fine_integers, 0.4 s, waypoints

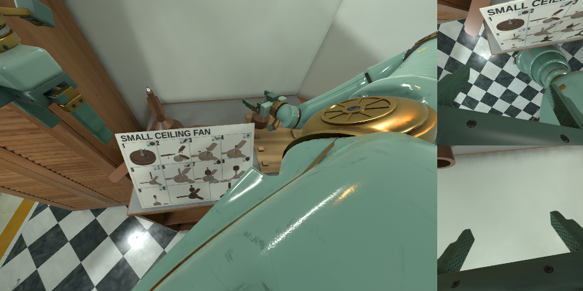R 371 -565 992, 93 -30 -22, 30 95 -1, 110. L 404 -4 1208, 0 0 -100, -89 -46 0, 110. Base. Head -46 54. Camera 106 -52 1394, 40 -42 -81, -72 -70 0
37116,-56497,99184,2646,17766,-2322,11000,40397,-354,120801,-26799,16394,-7,11000,0,0,0,-8001,9503

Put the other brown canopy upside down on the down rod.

31674,-60861,92101,3263,16593,-2906,11000,40396,-379,120802,-26792,16392,-2,11000,-2,-1,0,-7993,9500
